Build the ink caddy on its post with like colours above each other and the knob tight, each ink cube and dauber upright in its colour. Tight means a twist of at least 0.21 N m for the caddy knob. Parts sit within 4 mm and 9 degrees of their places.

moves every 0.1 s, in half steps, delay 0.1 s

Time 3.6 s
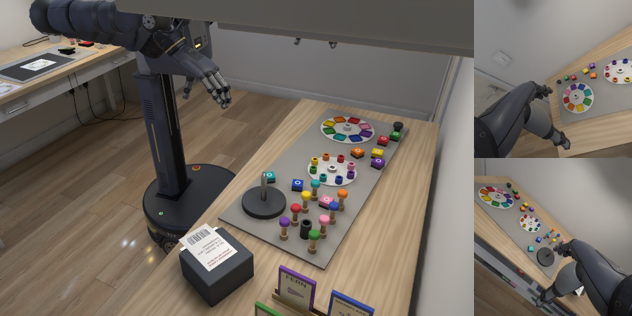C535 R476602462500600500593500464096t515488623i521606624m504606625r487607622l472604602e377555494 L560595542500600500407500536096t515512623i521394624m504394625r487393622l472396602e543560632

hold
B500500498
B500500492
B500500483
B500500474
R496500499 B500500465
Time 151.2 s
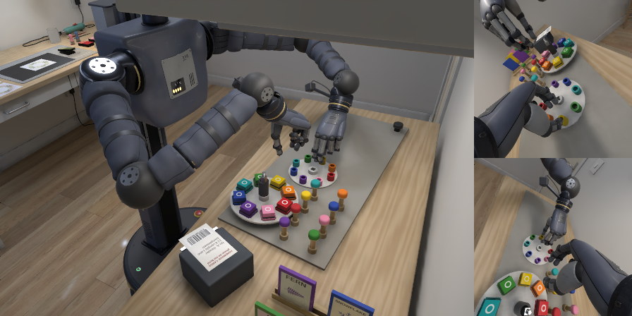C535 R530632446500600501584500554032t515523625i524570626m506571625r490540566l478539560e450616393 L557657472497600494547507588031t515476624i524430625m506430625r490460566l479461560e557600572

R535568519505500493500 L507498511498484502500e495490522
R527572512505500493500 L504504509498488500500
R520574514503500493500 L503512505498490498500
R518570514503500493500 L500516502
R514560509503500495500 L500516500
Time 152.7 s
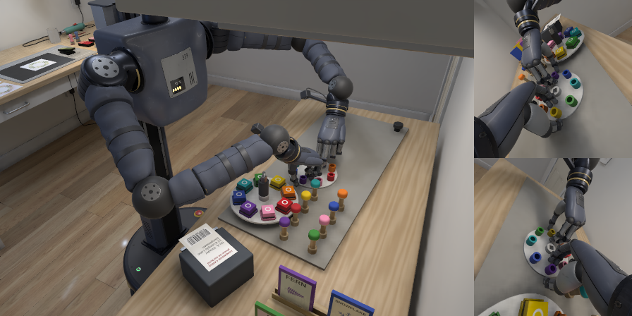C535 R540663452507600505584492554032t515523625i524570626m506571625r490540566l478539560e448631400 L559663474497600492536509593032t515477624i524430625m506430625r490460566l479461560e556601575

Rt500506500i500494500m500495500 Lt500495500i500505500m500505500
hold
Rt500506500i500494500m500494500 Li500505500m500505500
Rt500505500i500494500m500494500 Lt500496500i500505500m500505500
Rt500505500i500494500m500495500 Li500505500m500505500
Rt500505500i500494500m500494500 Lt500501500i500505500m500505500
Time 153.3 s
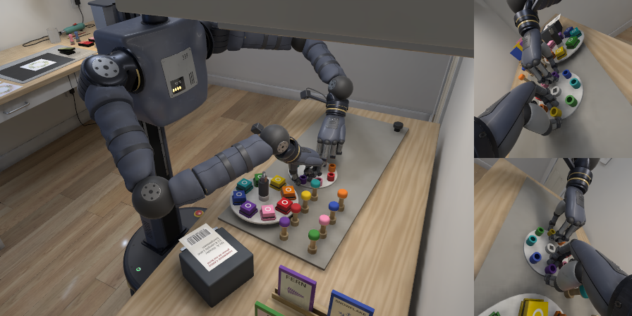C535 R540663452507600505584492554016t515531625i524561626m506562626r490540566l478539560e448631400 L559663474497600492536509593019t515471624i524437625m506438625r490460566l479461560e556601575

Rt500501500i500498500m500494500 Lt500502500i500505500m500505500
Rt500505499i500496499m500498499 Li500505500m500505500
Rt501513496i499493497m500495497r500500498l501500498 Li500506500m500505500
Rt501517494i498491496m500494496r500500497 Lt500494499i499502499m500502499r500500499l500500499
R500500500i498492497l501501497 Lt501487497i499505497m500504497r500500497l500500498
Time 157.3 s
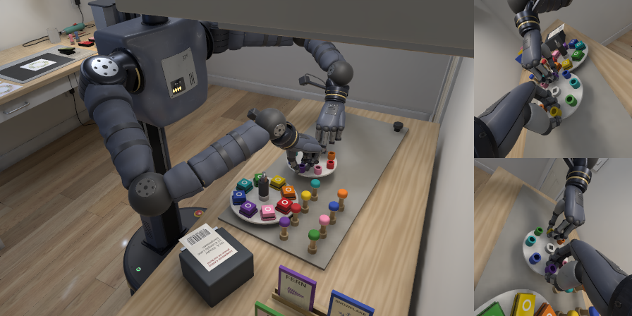C535 R537649449507600505585491553011t515533624i524559626m506559625r490542556l478542551e447623395 L556648472496600491537510592011t515470624i524443626m506444625r490458556l478458551e557595574

R473442480500502500500 L473444482500502500500
R469444470500502500500 L470444476500502500500
R461454464 L462454468500502500500
R456462459498502502500 L456466461500502500500
R451478458 L451478456e509484459
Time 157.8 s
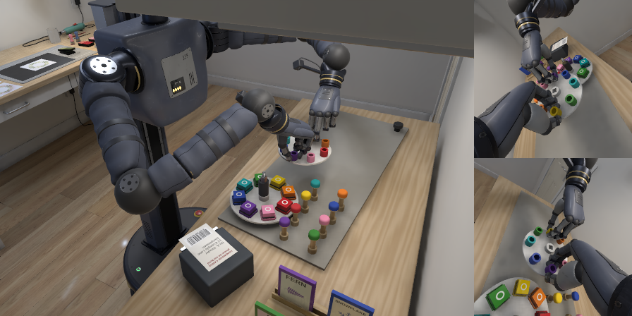C535 R529635442507600504585492551011t515533624i524559626m506559625r490542556l478542551e440617389 L547634465496600491539510591011t515469624i524442626m506444625r490458556l478458551e558590568

R449488456 L450488452e508484453
R447494457 L448496450e507488449
R445494457500500500500 L446500451t499482494i497511495m500507496r500499500e506492447
R447496459 L446502453e504494448
R448500461 L447502457e501494451
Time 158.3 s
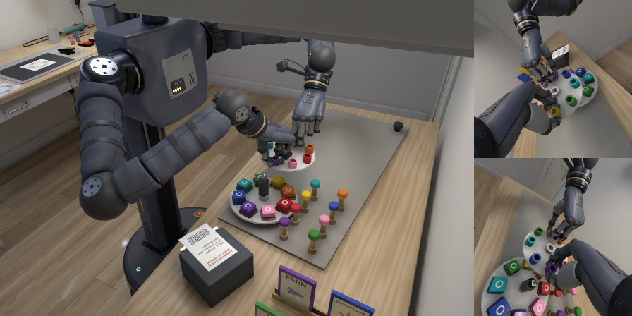C535 R515632430507600503586493550011t515533624i524559626m506559625r490542556l478542551e423615384 L534632452496600491540509591011t515470624i524443625m506444625r490457556l478458551e560587554

R453500464 L452502462e500494455
R458502469 L458502469i498509497e499498459
R468502477 L467502475e499498467
R474508483 L475508481e498500474
R485506487 L484508485t500487496i499507497m500504498e497500480
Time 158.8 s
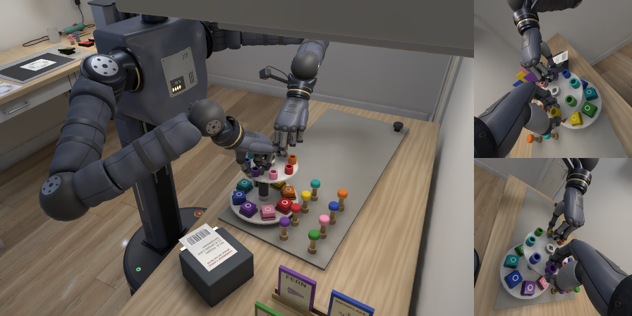C535 R503633422507600503586493551011t515533624i524559626m506559625r490542556l478542551e409612382 L522633443496600492540509591011t514470624i523443625m506444625r490457556l478458551e560586544

R492504492 L492506492e500502490
R497502497 L497502497e499500496
L498498500i499507498
hold
hold
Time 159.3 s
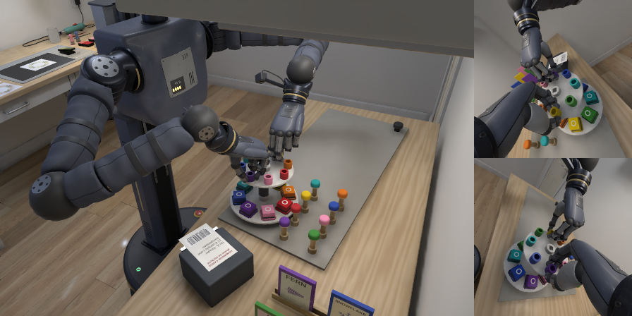C535 R501634420506600503586493551011t515533624i524559626m506559625r490542556l478542551e407612382 L521635442496600491540510591012t514470624i524443625m506444625r490457556l478458551e559586543

R500500500 Lt500484495i498509497m500506498
R500500500502500500500 L498498500t501482494i498509496
R500502498502498500500 L496498501502500500500t501481494i498510496m500507497
R498502498502498500500
R498502500502498500500 L496500501502498500500
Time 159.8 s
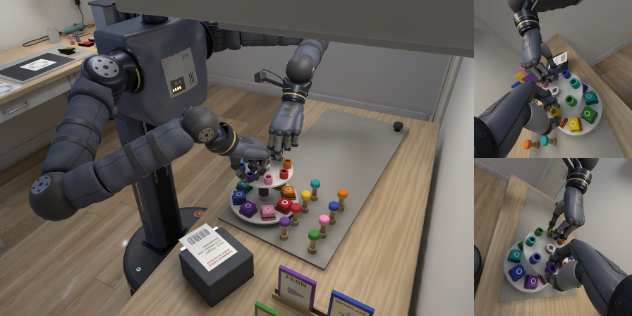C535 R501634420507600504585492551011t515533624i524559626m506559625r490542556l478542551e407613382 L520634442496600492539509591011t515470624i524443625m506444625r490457556l478458551e559585542

R498502500502498500500 L498500500
R500502500 L498500500502498502500
R500504498502500500500 L498502500
R500506500 L498504500502500500500
R498508500502498500500 L498506500
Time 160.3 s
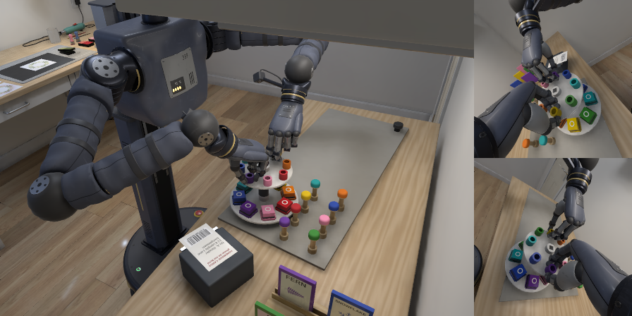C535 R501635420507600506585491552011t515533624i524559626m506559625r490542556l478542551e406613382 L520635442496600494538507592011t515470624i524443625m506444625r490457556l478458551e559585542

R498512502 L498510500
R500514502 L498512500
R500512502 L500512502
R500508502t503521493i497487495m500491496 L500508500
L500504500
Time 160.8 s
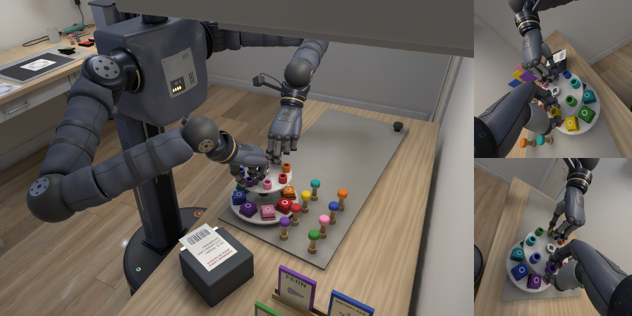C535 R501638420507600507585491552011t516533624i524559626m506559625r490542556l478542551e405614383 L520638442496600494538507592011t514470624i524443625m506444625r490457556l478458551e559587542

L500502500
hold
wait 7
R502498502 L498500502
R502498500 L498500502500498500500
R502500500
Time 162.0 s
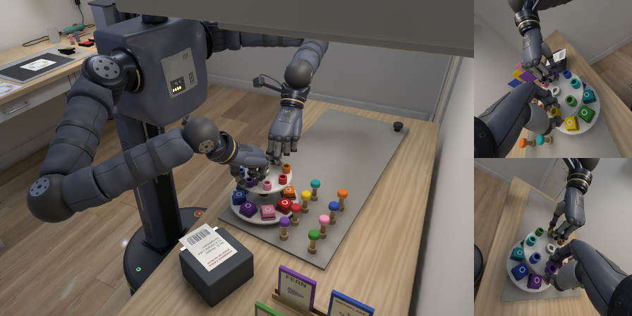C535 R501638420507600507585491553011t516533625i524559626m507559625r490542556l478542551e405614383 L520638442496600494538507592011t514470624i524443625m506444625r490457556l478458551e559587542

L500502500
R500502500500498500500
R502502500
R502502500 L498502500
R502502500t501521493m499492496 L500504500498498500500
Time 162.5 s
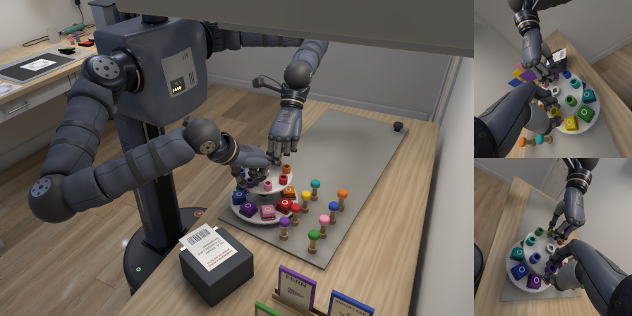C535 R502639420507600507584491553011t516533625i524559626m507559625r490542556l478542551e406615383 L520638442496600494537507593011t515470624i524443625m506444625r490457556l478458551e559587542

R502504500 L500504500
R502504500 L500504500500500500500t502481493i497510496
R500504500 L498504500
R500506500 L498504500
L500506500
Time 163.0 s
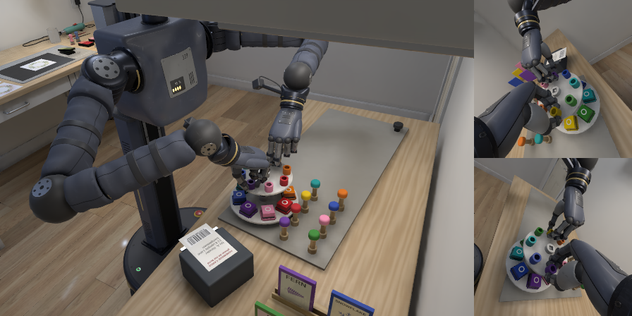C535 R502640420507600507584491553011t515533625i524559626m506559625r490542556l478542551e406615383 L520639442496600494536507593011t515469624i524443625m506444625r490457556l478458551e559588542

hold
R500500500
hold
hold
hold
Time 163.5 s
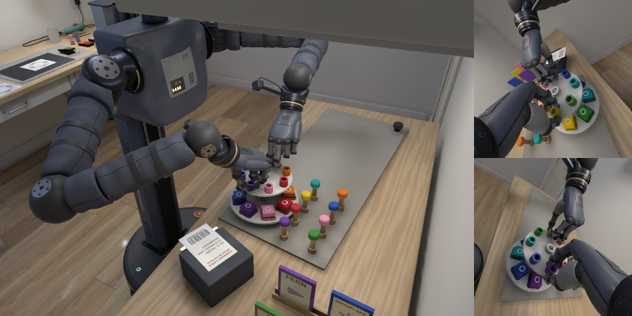C535 R502640420507600507584491553011t515533625i524559626m506559625r490542556l478542551e406615383 L520640442496600493536507593011t515469623i524443625m506444625r490457556l478458551e559588542

hold
L502500500
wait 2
R502502500 L502504502
R502504500 L500506502
R500506500 L500508500
R500508500498500498500 L500508500500502500500
R500508500 L500510500
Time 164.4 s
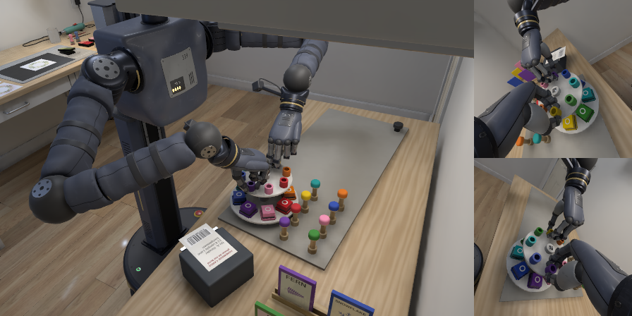C535 R502641420507600506584491553011t515533625i524559626m506559625r490542556l478542551e405616383 L520641443496600493536508593011t515469623i524443625m506444625r490457556l478458551e559589542

R500508502500502500500 L502508500498502500500
R500508502500502500500 L502508498t500482494
L500506498
R502504500
hold
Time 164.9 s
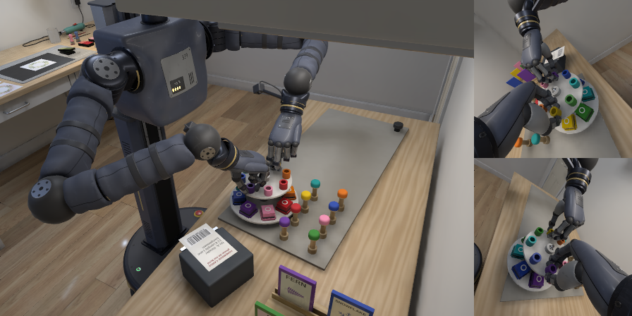C535 R502643420507600505585491553011t515533625i524559626m506559625r490542556l478542551e405616384 L520643442496600492537509592011t515469623i524443625m506444625r490457556l478458551e559590542

hold
R502506500t502516495i498490496m500494497 Lt500486496i498508497m500505498
Rt501505499i500497499m500498499 Lt500495499i499503499m500502499
Rt500499500i500501500m500501500 Lt500501500i500499500m500499500
Rt500498500i500502500m500502500 Lt500502500i500498500m500498500
Rt500497500i499503500m500503500 L502506500500500500500t500503500i500497500m500496500
Rt500496500i499505500m500504500 Lt500504500i500496500m500495500
R500504500t500490500i500513500m500511500r500499502l500499501 L500504500t500509500i500487500m500486500r500502503l501502502
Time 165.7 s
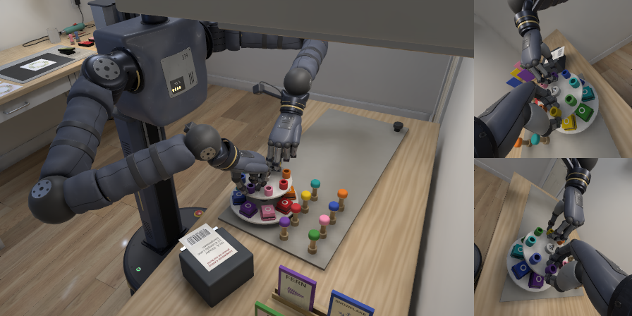C535 R502643420507600505585491553017t514530625i523561625m506563625r490542556l478542551e405616384 L520643442496600492538509592018t515473624i524440625m506440625r490457556l478458551e559590542

Rt501490500i500513500m500509500r500498506l501498505 Li500485500m500488500r500503504l500501503
Ri500512499r500500505l500499504 Lt500503500i500486500r500501505l501502506
Rt500500499i500507499m501503500r500499503l500499503 Lt500498501i500491500m500498501r500500503l500501503
Rt500502500i500502500r500500502l500500502 Lr500500502l501502503
Ri501496501m501503501r500500502 Li500502500m501500501r500500502l501501503
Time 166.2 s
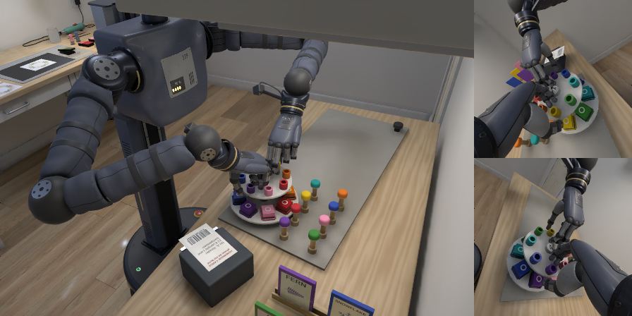C535 R502643420507600505585491553037t515522624i523576625m506571625r490541562l478540556e405616384 L520643442496600492537509592037t515478625i524423625m506429625r490459562l478461556e559590542

Rr500500502l500500502 Lt500499500i500506501r500500502
Rt500501500i500495500r500500502l500500502 Lr500500502
Ri500496500m500501501r500500502 Lm500499501r500500502l500500501
Rr500500502 Li500503500r500500502
R500496500i500498500l501499501 L500496500
